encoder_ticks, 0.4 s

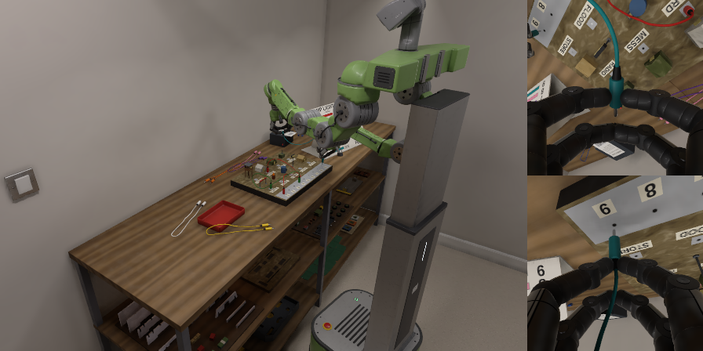R joints 1 -43 65 80 15 -75 -56, 522 -233 105, 61 -11 -79, 22 97 4, 2, tips 18 -8 146, 18 10 146, -18 6 147, -18 -5 147. L joints -17 42 33 34 60 -122 -66, 659 -64 239, 7 -34 -94, 65 73 -21, 6, tips 18 11 130, 18 -11 130, -18 -5 132, -18 5 131. Torso joints 818. Base. Camera -563 1240 921, 64 -61 -47, -69 -72 0
2063,1553,2791,2954,2216,1195,1412,2,18,-8,146,18,10,146,-18,6,147,-18,-5,147,1849,2530,2421,2435,2729,658,1298,6,18,11,130,18,-11,130,-18,-5,132,-18,5,131,818,0,0,2048

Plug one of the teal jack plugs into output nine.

2062,1554,2790,2954,2215,1197,1413,0,18,0,142,18,-3,141,-18,-8,140,-18,9,140,1850,2533,2417,2430,2728,659,1295,0,18,8,128,16,-5,127,-18,3,127,-18,-3,127,818,0,0,2048
